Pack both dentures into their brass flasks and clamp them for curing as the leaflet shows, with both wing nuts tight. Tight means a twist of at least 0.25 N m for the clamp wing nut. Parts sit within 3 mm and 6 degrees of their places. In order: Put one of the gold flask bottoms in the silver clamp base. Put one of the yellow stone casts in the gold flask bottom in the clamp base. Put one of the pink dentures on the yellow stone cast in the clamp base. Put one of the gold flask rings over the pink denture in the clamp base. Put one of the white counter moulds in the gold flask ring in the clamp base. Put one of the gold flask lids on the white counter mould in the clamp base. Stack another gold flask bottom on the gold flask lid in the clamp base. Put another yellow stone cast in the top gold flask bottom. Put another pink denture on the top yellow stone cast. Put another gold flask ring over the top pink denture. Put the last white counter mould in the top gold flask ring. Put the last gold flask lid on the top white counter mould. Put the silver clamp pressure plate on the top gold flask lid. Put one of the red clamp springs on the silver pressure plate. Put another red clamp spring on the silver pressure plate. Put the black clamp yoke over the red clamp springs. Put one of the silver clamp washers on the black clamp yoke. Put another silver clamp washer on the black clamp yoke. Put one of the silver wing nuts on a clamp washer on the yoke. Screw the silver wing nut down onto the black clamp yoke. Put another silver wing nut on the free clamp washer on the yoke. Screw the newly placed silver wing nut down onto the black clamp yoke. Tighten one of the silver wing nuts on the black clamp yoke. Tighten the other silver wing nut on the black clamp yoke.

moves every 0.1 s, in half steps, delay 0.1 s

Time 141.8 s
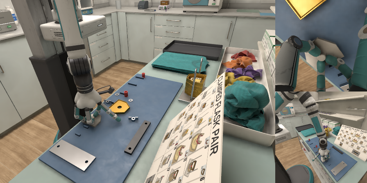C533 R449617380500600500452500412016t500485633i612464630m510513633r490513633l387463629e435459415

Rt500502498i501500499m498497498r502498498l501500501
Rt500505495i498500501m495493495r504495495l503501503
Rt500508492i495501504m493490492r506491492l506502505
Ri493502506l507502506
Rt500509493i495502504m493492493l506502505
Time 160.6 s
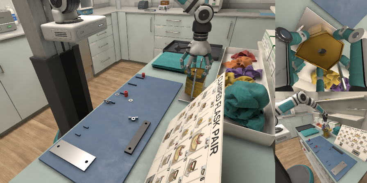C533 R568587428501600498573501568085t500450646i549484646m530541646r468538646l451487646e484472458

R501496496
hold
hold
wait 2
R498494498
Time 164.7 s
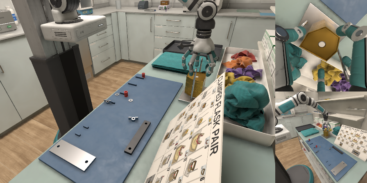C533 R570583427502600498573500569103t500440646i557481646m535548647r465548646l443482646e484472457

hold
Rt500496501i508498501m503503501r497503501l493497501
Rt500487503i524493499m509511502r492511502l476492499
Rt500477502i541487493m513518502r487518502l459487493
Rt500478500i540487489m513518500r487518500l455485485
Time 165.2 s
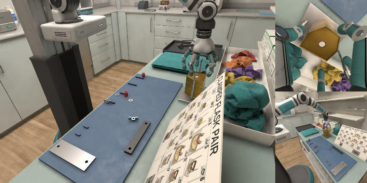C533 R570583427502600498573500569112t500436647i564479647m538552648r462552647l436479647e484472457

Rt500483498i531490486m510515498r489515498l471491488
Rt500491498i518494488m506508498l484495490
Rt500495499i511496491l491497493
Rl493498494
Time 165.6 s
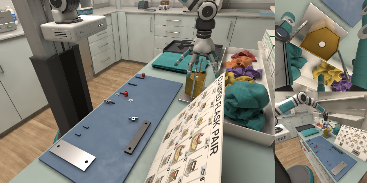C533 R570583427502600498573500569158t500412647i606465635m552571647r448571647l394466635e484472457

R496496501t500505500i503499497m499499500r501499500
R483494507t500510500m497496500r503496500
R466490513500498500500t500512500m495494500r505493500
R436486516500496500500t500510500m494492500r506492500
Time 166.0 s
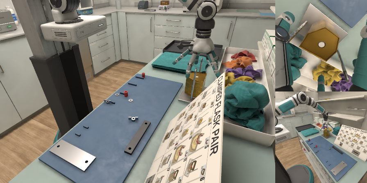C533 R569583427502600498573500569157t500415647i612463630m551571647r448571647l389464631e483471458

R407486514500494500500t500507500m494492500r506491500
R390494488500492502500t500505500m494492500r507491500
R386504458502492502500t500504499m494492499r506491499
R394514435502492502500t500504499m494492499r507491499
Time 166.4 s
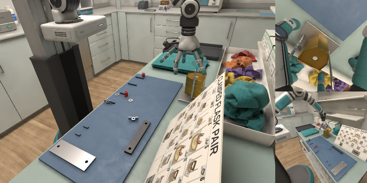C533 R551581429502600497569500572133t500426647i613463629m544561647r456561647l389464631e474456459

R400516421500494502500t500506500m494492500r506491500
R403518419500494502500t500507500m494491500r507491500
R403520419500492502500t500508500m494491500r507491500
R403518419500492502500t500508500m493490500r507490500
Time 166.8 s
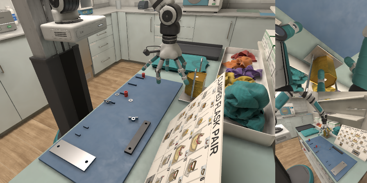C533 R530585413502600499566500575112t500433647i613463629m537552647r463550646l389464631e465450450

R403518419500494500500t500508500m493490500r507490500
R403518419498494500500t500508500m493490500r506492500
R403520419498494502500t500508500m497496500r503496500
R403520419500492502500t500509500m497496500r502497500
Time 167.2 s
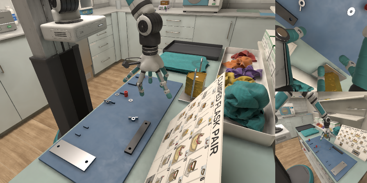C533 R509589396502600499561500579088t500442647i613463629m529540647r471539646l389464631e457450440

R403520419500492502500t500510500
R403518419498494500500t500505500
R404518421498494500500
R404518421500492502500t500504499i499501501m497496499r503496499l499499499
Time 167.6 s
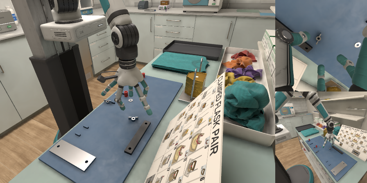C533 R488594378501600500557500582076t500453647i613463629m527537647r473537646l389464631e448452429

R405518418500492502500t500502500i501500500m499500500r500500501l498499498
R404520421498494500500t500503500i500500501m499498500r501498500l499499499
R404518421498494500500t500500501i501500500m501502500r499502500l499500499
R404518421498494502500
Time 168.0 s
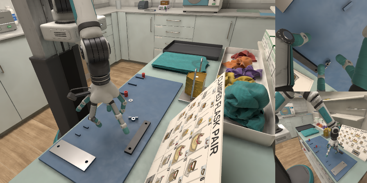C533 R468598360501600500552499585072t500455646i613463629m525535646r474535647l388464630e439457419

R408518422500494502500
R418516432500494500500l498499498
R430512444498494500500
R452506462
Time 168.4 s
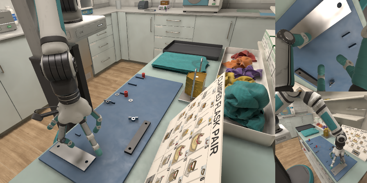C533 R448603344501600501548499588074t500455647i613464629m526536646r474536646l389464631e428465410

R472502479l499500499
R488500492
hold
R498498502
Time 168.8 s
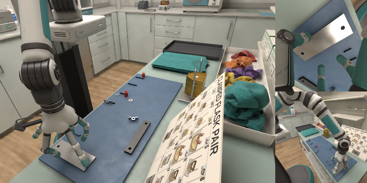C533 R441604338500600500547500588074t500455647i613464629m526537646r474536646l387463629e425468407

hold
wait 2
R501498504
hold
R501498504
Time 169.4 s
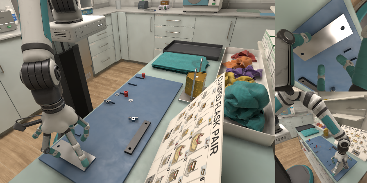C533 R441604338500600500547500588074t500455647i613464629m526537646r474536646l387464629e425468407

hold
hold
hold
R498512502
R498528500
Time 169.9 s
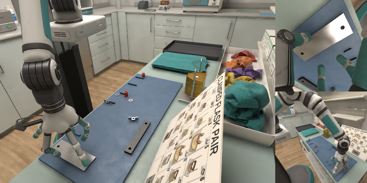C533 R441604338500600500547500588074t500455647i613464629m526537646r474536646l387464629e425468407

R498540500
R500540502
R501532504
R500520502t500503499m500499500r500499500
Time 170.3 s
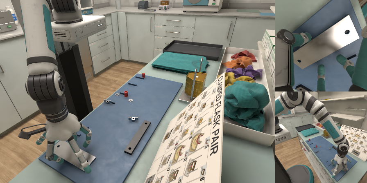C533 R441613338500600500547500588074t500455647i613464629m526537646r474536646l387464629e425473404

R498508500t500507499m497496500r502496500
R498502502t500510499m495493500r505494500
R498500502t500511500m494491500r506492500
Rt500502500m493490500r507491500
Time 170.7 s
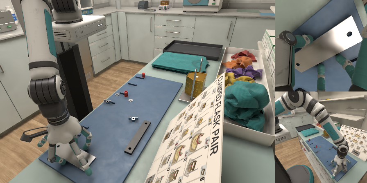C533 R441615338500600500547500588064t500461647i613464629m524533646r476533646l387464629e426476404

Rt500498500m494491500r506491500
Rt500512495i498500502m495492497r505493497l502501502
Rt500527489i495501505m489485492r509486493l505502505
Rt500536481i494502505m484479486r513480487l506502505
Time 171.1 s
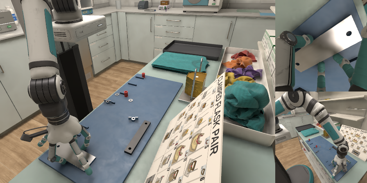C533 R441615338500600500547500588056t500461647i612464630m521529647r481528647l388464630e426476404

Rt500533483i494502505m487478488r512479488l506502505
Rt500531484i494502505r510477489l506502505
Rt500525487i494502505m490479490r510479490l506502505
R499504504i494502505r511479489l506502505
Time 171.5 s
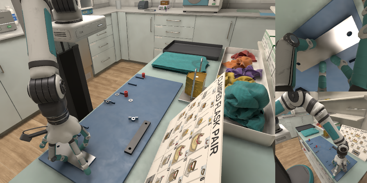C533 R441614338500600500547500588046t500471644i605466636m515528644r485528645l395466636e426475404

R499500504t500525486i494502504m490479489l506502504
R499496504i497501502l503500502
R498490502
R498482502i497501501l502500501
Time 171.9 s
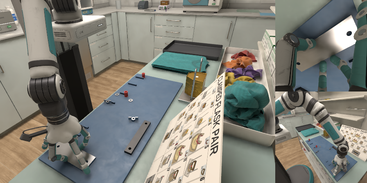C533 R441614338500600500547500588045t500470644i599468640m514527645r486527645l400468640e426475404

R498470502l501501501
R500464502
R500462502i495502503l501501501
R500466502i494502503l500500499
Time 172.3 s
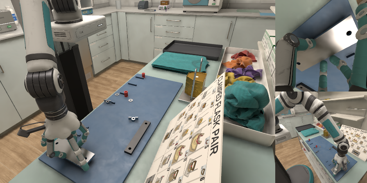C533 R441609338500600500547500588044t500470644i596469642m513527644r488527644l401468641e425472405

R500472500
R498482502
R498488500
hold
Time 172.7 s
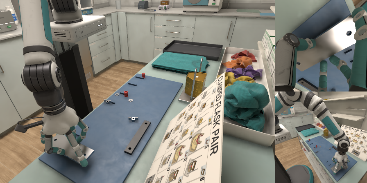C533 R441605338500600500547500588044t500470644i590471645m513527644r488527644l405469643e425469406

hold
hold
R512488510500504500500
R526484521500508500500
R547476536500516500500
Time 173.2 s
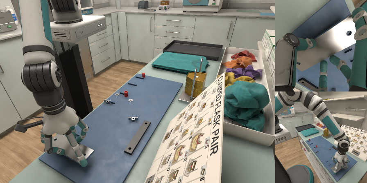C533 R442605338500600500548500588044t500470644i590471645m513527644r488527644l405470643e425468407

R564472549500522500500
R575466553500526500500
R576468555500528500500
R576468555500528500500
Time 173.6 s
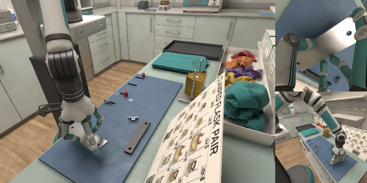C533 R455600347500600500561500580044t500470644i590471645m513527644r488527644l405470643e432462412

R577466555500526500500
R577466555500526498500
R576468555500526498500
R576468555500528500500
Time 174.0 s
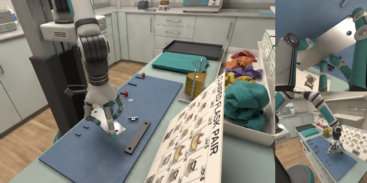C533 R472594359500600500576500565044t500470645i590471645m513528644r488528644l405470643e440456420

R576466555502528500500
R577466555502526500500
R576466555500526500500
R577466555500526498500
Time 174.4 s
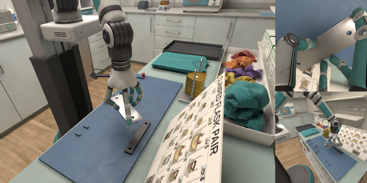C533 R489588370500600500587500549044t500469645i590471645m512528644r488528644l405470643e447452428

R576468555500528498500
R576468555500528498500
R575466553502526500500
R575466553502526500500
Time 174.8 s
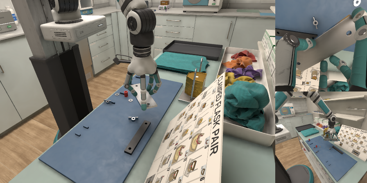C533 R505582382500600499596500529044t500469645i590471645m512528644r488528644l405470643e453450436

R575468553500526500500
R576468555500526498500
R576468555500528498500
R575468553502528500500
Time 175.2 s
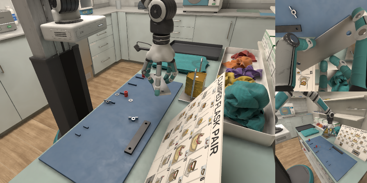C533 R522576393500600500600500510045t500469645i590471645m512528644r488528644l405470643e459450443

R577468553502526500500
R577470553500526498500
R576472555500526498500
R576474555500528500500
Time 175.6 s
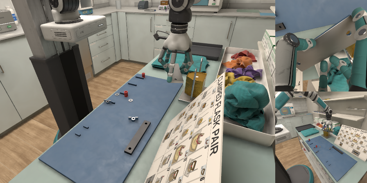C533 R539571404500600500599500489045t500469645i590471645m512528644r488528644l405470643e466452449

R577476555500528500500
R577480555502526498500
R575484553502526498500
R570492550500524500500
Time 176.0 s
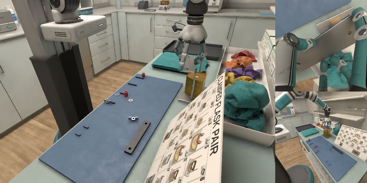C533 R556567416500600500595500469044t500469645i590471645m512528644r488528644l405470643e473457454

R563498545500522500500
R542506531500516498500
R521510514500508498500
R505506505
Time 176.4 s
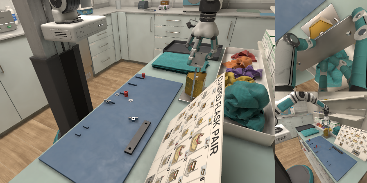C533 R570567426500600500589500454044t500469645i590471645m512528644r488528644l405470643e480466458

hold
hold
hold
hold
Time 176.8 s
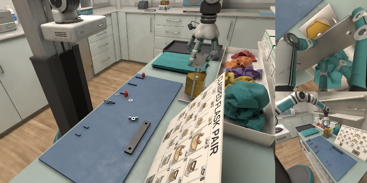C533 R571569427500600500588499453044t500469645i590471645m512528644r488528644l405470643e481467458

R497494496
R495494495
hold
hold
hold
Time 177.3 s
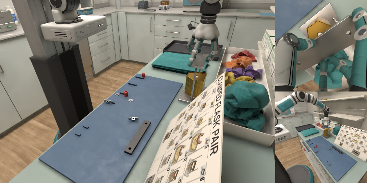C533 R571569426500600500588499453044t500469645i590471645m512528644r488528644l405470643e481467458

R498496498502500500500
R498500498
R498502498
R496504501
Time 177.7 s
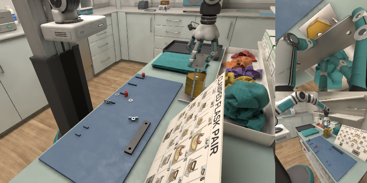C533 R571569426501600501588500453044t500469645i590471645m512528644r488528644l405470643e481467457

R496504501
R496502501
R498502498
R498502498
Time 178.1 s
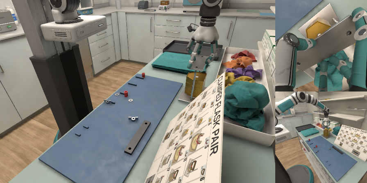C533 R571571426501600501588500453044t500469645i590471645m512528644r488528644l405470643e481468457

hold
hold
hold
hold
R498508498
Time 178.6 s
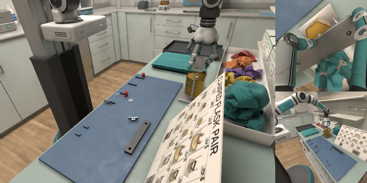C533 R571572426501600501588500453044t500469645i590471645m512528644r488528644l405470643e482469457

R498524498
R496536501
R498540500
R498542498
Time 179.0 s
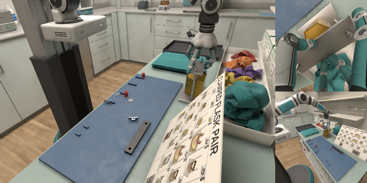C533 R571578426500600501588500453036t500471644i590471645m508516639r489529644l405470643e483471457

R500540498i499500501m500498500
R503528495t500522487m501501503r503483492
R498524498t500507498i499500500m499499502r503493498l496498497
R496514501t500495506i506498497m502505504r498503503
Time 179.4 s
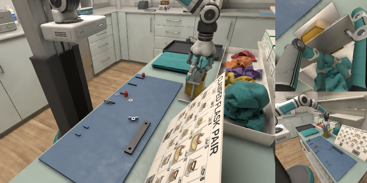C533 R571586426500600501588500453002t500495631i590471645m507509637r493508635l405470643e485476456

Rt500476513i516495490m511517508r488517509l490497493
Rt500468513i518494489m516523509r482526510l485495489
Rt500469509i516495489m517523507r483524508
Rt500480504i511496491
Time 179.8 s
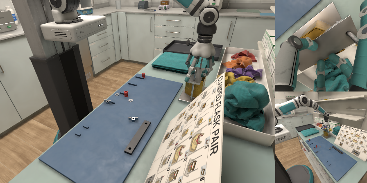C533 R571587426501600501588500453043t500471644i604466636m517524644r482524644l398467638e485477456

R496498499t500468504i504498496m501501499r500501499l493498494
R498480498t500483503i499500500m490487494r510486494l499500499
R498458498t500481501i503499497m500501500r500501500l496499496
R498434498t500513498i503500498m504506502r495506502
